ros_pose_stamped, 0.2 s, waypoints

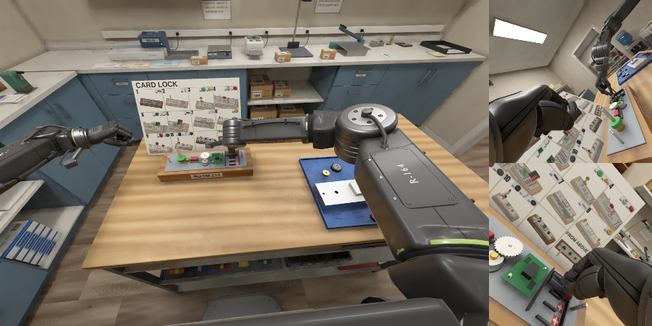R 617 3 81, 7 0 -100, 100 0 7, 0, tips 12 36 104, 20 42 106, 5 43 105, -9 34 54, -18 33 49. L 598 321 170, 29 -62 -73, -24 69 -68, 0, tips 29 -54 85, 17 -35 54, 4 -34 54, -8 -32 49, -19 -32 46. Base. Head -5 48. Camera 133 -5 547, 66 -6 -75, -9 -100 0
right_pose: {position: {x: 0.6172, y: 0.0033, z: 0.0811}, orientation: {x: 0.706, y: 0.707, z: 0.027, w: 0.025}}
right_gripper: {position: 0.0000}
right_thumb: {thumb_x: 0.0125, thumb_y: 0.0358, thumb_z: 0.1041}
right_index: {index_x: 0.0199, index_y: 0.0420, index_z: 0.1055}
right_middle: {middle_x: 0.0050, middle_y: 0.0430, middle_z: 0.1048}
right_ring: {ring_x: -0.0087, ring_y: 0.0341, ring_z: 0.0544}
right_little: {little_x: -0.0181, little_y: 0.0331, little_z: 0.0492}
left_pose: {position: {x: 0.5975, y: 0.3209, z: 0.1704}, orientation: {x: -0.169, y: 0.915, z: -0.355, w: 0.094}}
left_gripper: {position: 0.0000}
left_thumb: {thumb_x: 0.0294, thumb_y: -0.0545, thumb_z: 0.0855}
left_index: {index_x: 0.0169, index_y: -0.0347, index_z: 0.0536}
left_middle: {middle_x: 0.0044, middle_y: -0.0340, middle_z: 0.0537}
left_ring: {ring_x: -0.0082, ring_y: -0.0318, ring_z: 0.0492}
left_little: {little_x: -0.0187, little_y: -0.0317, little_z: 0.0460}
base: {forward: 0.0000, left: 0.0000, turn_left: 0.000}
head: {pan: -0.086, tilt: 0.838}

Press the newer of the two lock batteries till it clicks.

right_pose: {position: {x: 0.6170, y: 0.0035, z: 0.0785}, orientation: {x: 0.706, y: 0.707, z: 0.027, w: 0.025}}
right_thumb: {thumb_x: 0.0135, thumb_y: 0.0455, thumb_z: 0.1009}
right_index: {index_x: 0.0184, index_y: 0.0375, index_z: 0.1039}
right_middle: {middle_x: 0.0050, middle_y: 0.0382, middle_z: 0.1025}
right_ring: {ring_x: -0.0086, ring_y: 0.0340, ring_z: 0.0506}
right_little: {little_x: -0.0176, little_y: 0.0331, little_z: 0.0458}
left_pose: {position: {x: 0.5975, y: 0.3207, z: 0.1704}, orientation: {x: -0.169, y: 0.915, z: -0.355, w: 0.094}}
left_thumb: {thumb_x: 0.0290, thumb_y: -0.0552, thumb_z: 0.0854}
left_index: {index_x: 0.0169, index_y: -0.0347, index_z: 0.0534}
left_middle: {middle_x: 0.0044, middle_y: -0.0340, middle_z: 0.0536}
left_ring: {ring_x: -0.0084, ring_y: -0.0320, ring_z: 0.0497}
left_little: {little_x: -0.0183, little_y: -0.0312, little_z: 0.0459}
base: {forward: 0.0000, left: 0.0007, turn_left: 0.000}
